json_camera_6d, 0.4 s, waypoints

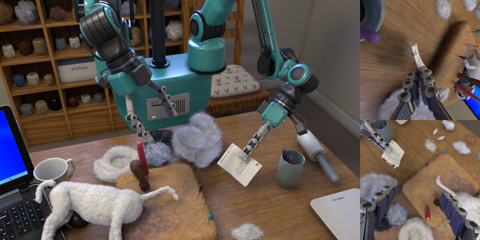R -49 10 772, 45 79 42, -57 62 -54, 83. L 186 96 907, -56 81 19, -36 -2 -93, 2. Camera 704, 0 -81 -58
{"right": {"position": [-0.049, 0.010, 0.772], "rotation": [0.687, -0.004, -0.727, -0.569, 0.619, -0.541], "gripper": 0.083}, "left": {"position": [0.186, 0.096, 0.907], "rotation": [0.749, 0.589, -0.303, -0.359, -0.024, -0.933], "gripper": 0.002}}

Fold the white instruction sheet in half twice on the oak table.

{"right": {"position": [-0.146, 0.011, 0.765], "rotation": [0.392, 0.366, -0.844, -0.895, 0.362, -0.258], "gripper": 0.108}, "left": {"position": [0.194, 0.118, 0.950], "rotation": [0.635, 0.458, -0.622, -0.570, -0.266, -0.778], "gripper": 0.000}}
